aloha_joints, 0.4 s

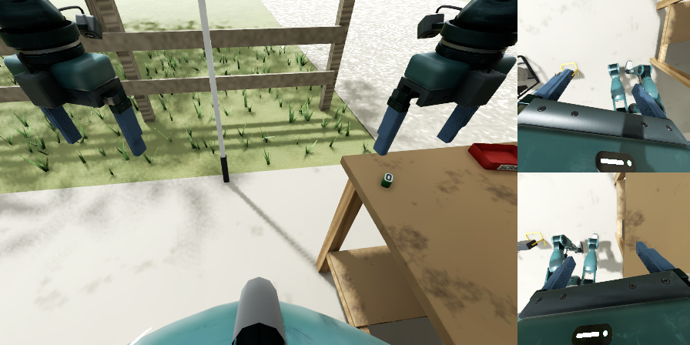R joints 115 56 -92 110 110 -103 41, 401 -241 1128, 0 0 -100, 26 -96 0, 110. L joints 117 55 -94 110 111 -102 42, 399 239 1127, 0 0 -100, -26 -97 0, 110. Torso joints 405. Base. Head 0 44. Camera 111 1 1337, 72 0 -70, 0 -100 0
[2.039, 0.964, -1.635, 1.923, 1.935, -1.777, 0.730, 1.00, 2.014, 0.970, -1.604, 1.916, 1.924, -1.792, 0.716, 1.00, 0.405, 0.000, 0.000, 0.000, 0.001, 0.769]

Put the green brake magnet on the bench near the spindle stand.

[2.040, 0.965, -1.633, 1.925, 1.936, -1.778, 0.732, 1.00, 2.014, 0.972, -1.603, 1.917, 1.924, -1.792, 0.716, 1.00, 0.405, 0.087, 0.019, -0.183, 0.001, 0.769]
